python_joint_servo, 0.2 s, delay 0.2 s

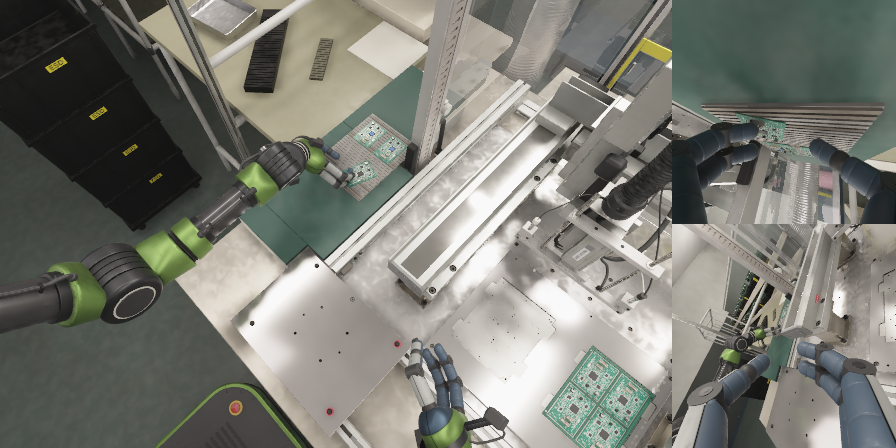R joints 25 8 91 108 -97 65, 589 -197 175, 60 76 -27, 34 -54 -77, 29, tips 0 -24 145, 12 22 147, -12 22 147. L joints 1 31 59 -28 -45 -81, 816 223 20, 62 -33 -71, 35 93 -13, 49, tips 0 33 130, 12 -32 131, -12 -32 132. Torso joints 716. Camera 455 -186 829, 26 35 -90, 71 -70 -6
right.servo_j([0.433, 0.147, 1.591, 1.893, -1.694, 1.131])
right.gripper.move(0.029)
right.move_thumb(0.000, -0.024, 0.145)
right.move_index(0.012, 0.022, 0.147)
right.move_middle(-0.012, 0.022, 0.147)
left.servo_j([0.019, 0.545, 1.025, -0.484, -0.779, -1.409])
left.gripper.move(0.049)
left.move_thumb(0.000, 0.033, 0.130)
left.move_index(0.012, -0.032, 0.131)
left.move_middle(-0.012, -0.032, 0.132)
torso.move(0.716)

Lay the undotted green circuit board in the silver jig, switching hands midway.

right.move_thumb(0.000, -0.023, 0.145)
right.move_index(0.012, 0.023, 0.147)
right.move_middle(-0.012, 0.023, 0.147)
left.servo_j([-0.036, 0.501, 1.158, -0.498, -0.890, -1.391])
left.gripper.move(0.048)
left.move_thumb(0.000, 0.033, 0.131)
left.move_middle(-0.012, -0.032, 0.131)
